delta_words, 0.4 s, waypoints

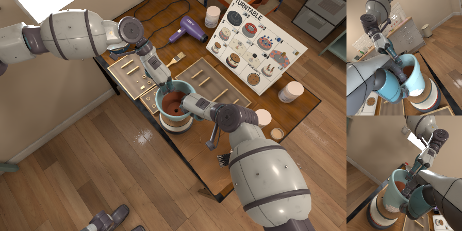R 61 706 268, -7 98 16, -71 -16 69, 5, tips 22 47 152, 33 72 154, 9 72 153. L -51 703 376, 13 99 -3, -70 12 70, 4, tips 22 -46 153, 33 -71 154, 9 -71 154. Base. Camera 1695, -1 94 34, 100 1 0

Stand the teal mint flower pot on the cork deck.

R right 1 down 2 tipaway 0 close 5t503527488i497485494m498484491 L left 1 down 3 tipnear 1 close 4t503470487i497516494m498515492 B500500500
